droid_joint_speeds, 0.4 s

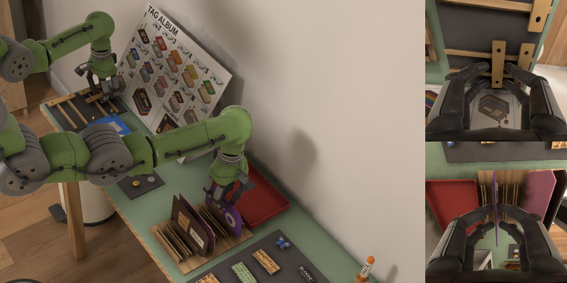R joints 4 20 39 31 144 111 -44, 609 -234 93, 0 0 -100, -100 -7 0, 8, tips 19 -12 146, 18 12 146, -18 12 146, -18 -11 146. L joints 19 25 6 57 34 -107 -66, 550 358 15, 0 0 -100, -14 99 0, 25, tips 18 21 147, 18 -20 147, -18 -20 147, -18 20 147. Torso joints 787. Base. Camera -11 -1001 1239, 43 58 -70, 84 -53 8

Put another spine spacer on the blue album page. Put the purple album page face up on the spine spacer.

[0.00, 0.00, 0.00, 0.00, 0.00, 0.00, 0.00, 1.00, 0.000, 0.017, 0.000, 0.000, -0.015, 0.000, 0.000, -0.015, 0.000, 0.000, 0.016, 0.000, 0.00, 0.00, 0.00, 0.00, 0.00, 0.00, 0.00, 0.89, 0.000, -0.013, 0.000, 0.000, 0.014, 0.000, 0.000, 0.013, 0.000, 0.000, -0.013, 0.000, 0.000, 0.000, 0.000, 0.000]
